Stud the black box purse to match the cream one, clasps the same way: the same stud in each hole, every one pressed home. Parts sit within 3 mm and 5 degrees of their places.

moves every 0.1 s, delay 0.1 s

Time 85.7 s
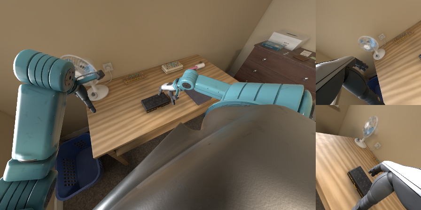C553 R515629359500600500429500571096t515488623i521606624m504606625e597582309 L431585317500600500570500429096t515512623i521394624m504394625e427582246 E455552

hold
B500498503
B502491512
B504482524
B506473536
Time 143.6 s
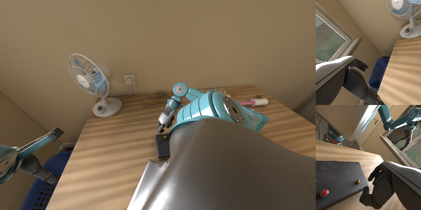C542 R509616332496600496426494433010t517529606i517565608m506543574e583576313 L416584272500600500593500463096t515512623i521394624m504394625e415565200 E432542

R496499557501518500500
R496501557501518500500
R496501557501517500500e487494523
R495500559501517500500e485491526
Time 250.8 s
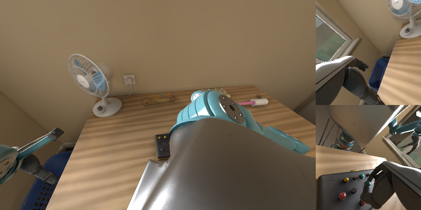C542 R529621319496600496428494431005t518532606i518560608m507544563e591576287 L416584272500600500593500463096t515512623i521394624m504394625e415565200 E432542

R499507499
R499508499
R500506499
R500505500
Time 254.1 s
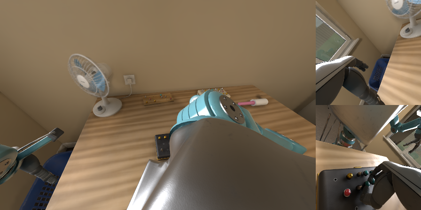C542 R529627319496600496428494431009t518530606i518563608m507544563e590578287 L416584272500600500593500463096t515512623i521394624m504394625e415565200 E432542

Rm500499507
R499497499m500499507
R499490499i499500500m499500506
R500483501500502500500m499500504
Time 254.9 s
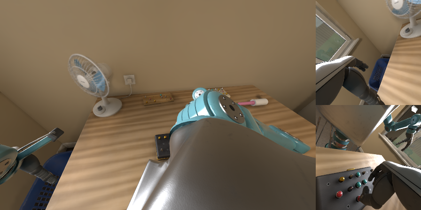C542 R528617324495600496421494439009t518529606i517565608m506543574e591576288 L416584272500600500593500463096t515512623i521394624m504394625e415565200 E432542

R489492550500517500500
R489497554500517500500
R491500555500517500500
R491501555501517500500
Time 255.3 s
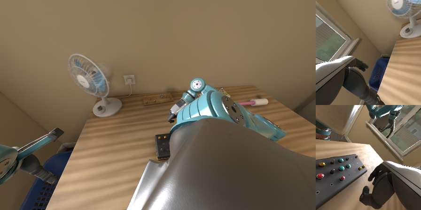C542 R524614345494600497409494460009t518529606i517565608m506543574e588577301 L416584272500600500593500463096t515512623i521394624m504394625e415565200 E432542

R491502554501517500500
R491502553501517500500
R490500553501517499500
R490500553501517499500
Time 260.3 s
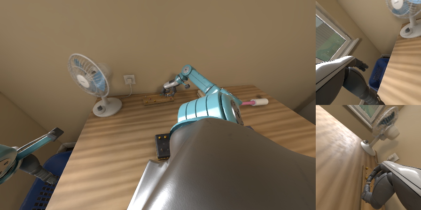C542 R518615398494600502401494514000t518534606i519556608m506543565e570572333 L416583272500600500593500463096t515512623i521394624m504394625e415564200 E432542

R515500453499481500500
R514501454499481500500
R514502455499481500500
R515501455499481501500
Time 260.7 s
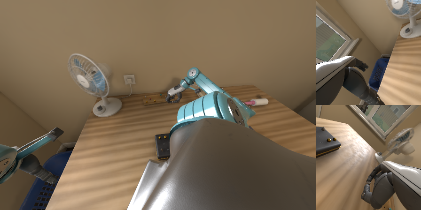C542 R524614378495600500401495487001t518534606i519556608m506544563e578575322 L416583272500600500593500463096t515512623i521394624m504394625e415564200 E432542

R516501454498481500500
R516500454498480500500
R516501453499481500500e514497475
R516501453499481501500e514496473
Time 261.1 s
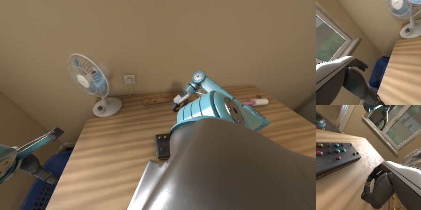C542 R531614360495600498408495461001t517534606i519556608m506544563e584576312 L416583272500600500593500463096t515512623i521394624m504394625e415564200 E432542

R516501453499481501500 L500500500
R515501454499481500500
R516501454499481500500
R519503454498481500500
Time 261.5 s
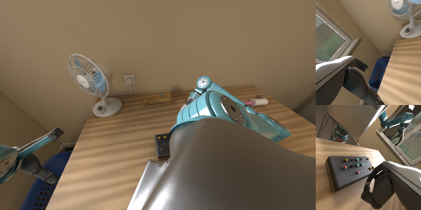C542 R538615340496600497422495438001t517534606i519556608m506544563e589575300 L416584272500600500593500463096t515512623i521394624m504394625e415565200 E432542

R519506455498481500500
R515509458499481500500
R511510464499481501500
R510510470499481500500
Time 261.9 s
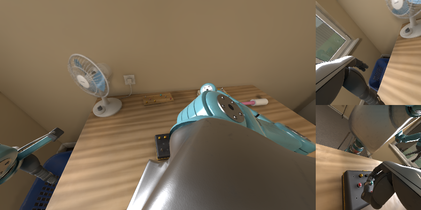C542 R545617322497600496442495419001t517534606i519556608m506544563e593573288 L416584272500600500593500463096t515512623i521394624m504394625e415565200 E432542

R508510478499483500500
R506508484499487500500
R504506490500492500500
hold
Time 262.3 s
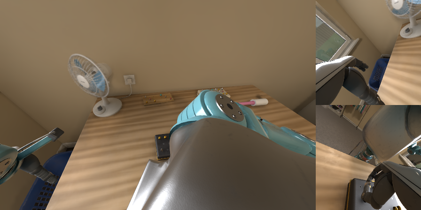C542 R548621314498600494461494408001t517534606i519556608m506544563e594571283 L416584272500600500593500463096t515512623i521394624m504394625e415565200 E432542

hold
R499500500499500500500
Rt501505497i500495497m500501499
hold
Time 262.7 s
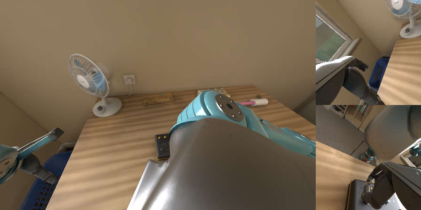C542 R549621313498600494463494407001t518534606i519556608m506544563e594571283 L416584272500600500593500463096t515512623i521394624m504394625e415565200 E432542

R500504500
R500507499
R500508499
R500507500
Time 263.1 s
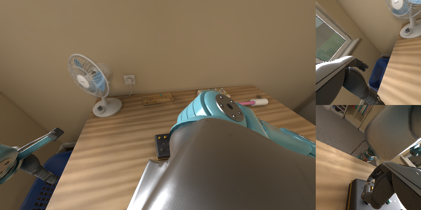C542 R549623313498600494463493408001t518534606i518556608m506545562e594572283 L416584272500600500593500463096t515512623i521394624m504394625e415565200 E432542

R500506500
R500504500
hold
hold
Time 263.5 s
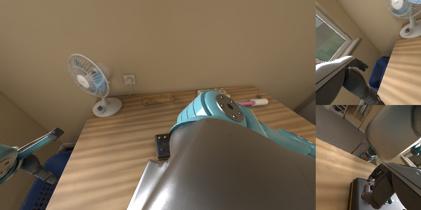C542 R549625313498600494462493408001t518534606i518556608m506545562e593573282 L416584272500600500593500463096t515512623i521394624m504394625e415565200 E432542

hold
R500502501
R500505501
R499505501
R499504500
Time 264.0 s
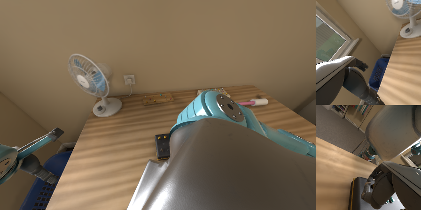C542 R549627313498600494462493408001t518534606i518556608m506545562e593573282 L416584272500600500593500463096t515512623i521394624m504394625e415565200 E432542

hold
hold
R500500500
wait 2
R500503500
R500505500
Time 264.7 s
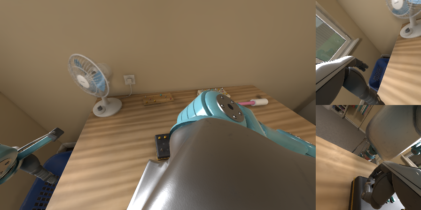C542 R548627313498600494462493408001t518534606i518557608m506545562e593574283 L416584272500600500593500463096t515512623i521394624m504394625e415565200 E432542

R500505500
hold
R500499500
R500496500
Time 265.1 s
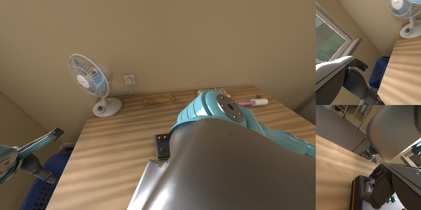C542 R548629313498600494462493408001t518535605i519557608m506545562e593574283 L416584272500600500593500463096t515512623i521394624m504394625e415565200 E432542

R500496500
hold
hold
hold
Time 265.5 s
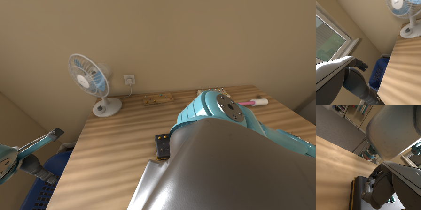C542 R548628313498600494462493408001t518535606i518557608m506545562e593574283 L416584272500600500593500463096t515512623i521394624m504394625e415565200 E432542

R500496500t500505498i501494497
R500493501
hold
hold
R501500500t500504499i501495498
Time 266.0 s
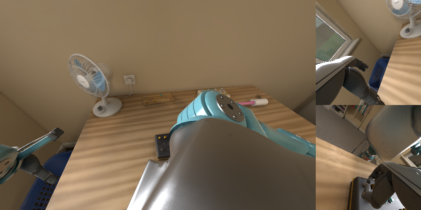C542 R548626313498600494462493408000t518537605i519555607m506545562e593573283 L416584272500600500593500463096t515512623i521394624m504394625e415565200 E432542

hold
hold
Ri501494497
R501502500t501504498
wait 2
Rt500502499i500497499
Rt500500501i500500501
Rt500499500i500501500
Rt500498500i500502500
Rt500497500i500502499
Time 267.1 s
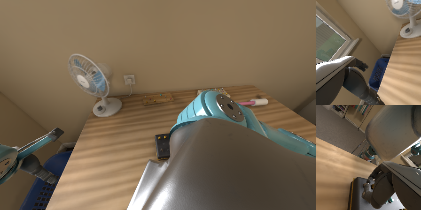C542 R549626313498600494462494408000t517536606i519556608m506545562e593573283 L416584272500600500593500463096t515512623i521394624m504394625e415565200 E432542

Rt500496500i499503500
Rt500493501i499508500m500499504
Rt500496501m500498507
Rm500499508
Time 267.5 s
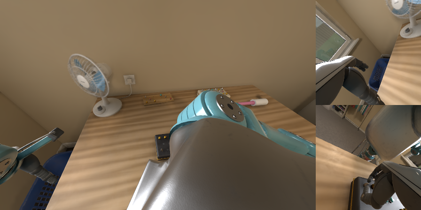C542 R549626313498600494462493408007t517531606i518562608m506544565e593573283 L416584272500600500593500463096t515512623i521394624m504394625e415565200 E432542

Rm500500506
R500502500m500500505
R500506500
R500506500m500500502
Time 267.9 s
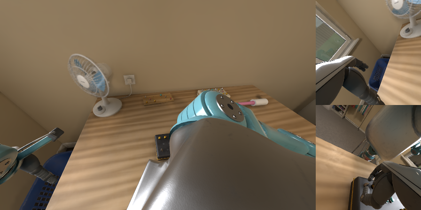C542 R549627313498600494462494408009t517530607i518565608m506543573e593573283 L416584272500600500593500463096t515512623i521394624m504394625e415565200 E432542

R500503500
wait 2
Rt500503500i500497500
Rt500505500i500495500
Ri501495500
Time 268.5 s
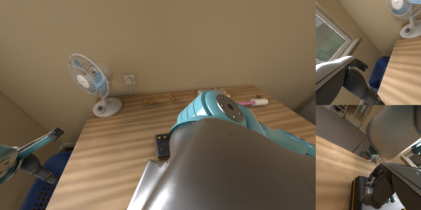C542 R549628313498600494462493408008t517530607i518564608m506543574e593574283 L416584272500600500593500463096t515512623i521394624m504394625e415565200 E432542

Ri501495500
Rt501499500i501495500
Rt500496500i500495500
Rt501499499i500499499
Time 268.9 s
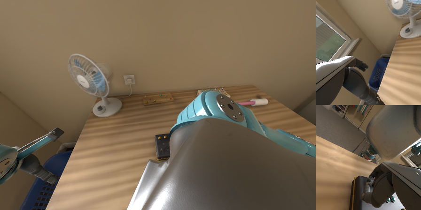C542 R549628313498600494462493408002t518533607i519558609m506543574e593574283 L416584272500600500593500463096t515512623i521394624m504394625e415565200 E432542

Rt500502498i500498498m500500499
Rt501505498i501496497m500500497
Rt500505498i501495497
R500501501t500505498i501494497m500500497
R500503501m500500497
R500505501m500500497
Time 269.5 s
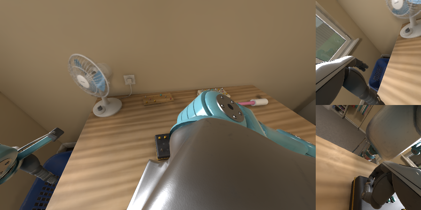C542 R549628313498600494462493408001t518535605i519557608m506543571e593574283 L416584272500600500593500463096t515512623i521394624m504394625e415565200 E432542

R500505501m500500497
Rt500504499m500500497
R500500500m500500497
R500497500
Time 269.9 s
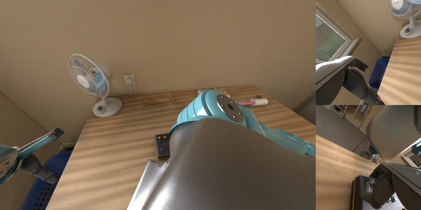C542 R549629313498600494462493408000t518535605i518557607m506544567e593574283 L416584272500600500593500463096t515512623i521394624m504394625e415565200 E432542

R500497500m500501497
hold
R500498500
hold
